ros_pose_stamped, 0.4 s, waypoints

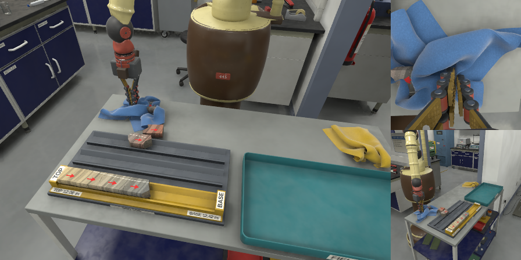R 388 -335 34, 0 0 -100, -1 -100 0, 2. Base. Camera 1110 5 583, -74 -9 -67, -15 99 3
pose: {position: {x: 0.3879, y: -0.3349, z: 0.0340}, orientation: {x: 1.000, y: -0.007, z: 0.001, w: 0.000}}
gripper: {position: 0.0020}
base: {forward: 0.0000, left: 0.0000, turn_left: 0.000}

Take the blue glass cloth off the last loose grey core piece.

pose: {position: {x: 0.3877, y: -0.3355, z: 0.0351}, orientation: {x: 1.000, y: -0.006, z: 0.001, w: 0.000}}
gripper: {position: 0.0202}
base: {forward: -0.0003, left: -0.0002, turn_left: 0.000}
